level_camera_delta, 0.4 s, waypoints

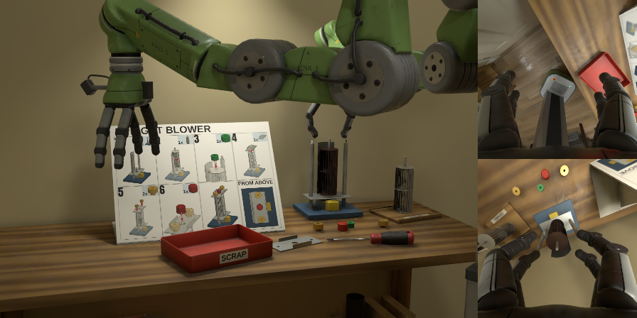R 248 213 1601, 0 100 0, -99 0 12, 61, tips 19 -39 146, 18 38 147, -18 39 147, -18 -39 147. L -202 185 1074, 0 100 0, 30 0 96, 126, tips 18 74 147, 18 -74 147, -18 -74 147, -18 74 147. Base. Camera 1298, 0 18 98, 100 0 0

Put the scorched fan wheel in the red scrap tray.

R501554500500500500501t500500500i500500500m500500499r500500499 L500500500 B500500500
